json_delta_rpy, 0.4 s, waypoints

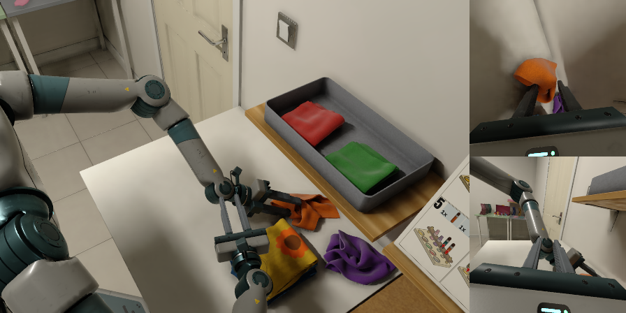R 532 -143 224, 35 94 -4, 94 -35 -1, 30. L 757 -155 48, 80 -38 -47, 42 -20 88, 52. Base. Camera 175 -717 1115, 37 58 -73, 84 -54 0

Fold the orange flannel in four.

{"right": {"position": {"x": 0.0, "y": -0.2, "z": 0.3}, "grip": 0.24}, "left": {"position": {"x": 8.4, "y": -5.4, "z": 0.0}}, "base": {"forward": 0.2, "left": -0.1, "turn_left": 0.0}}
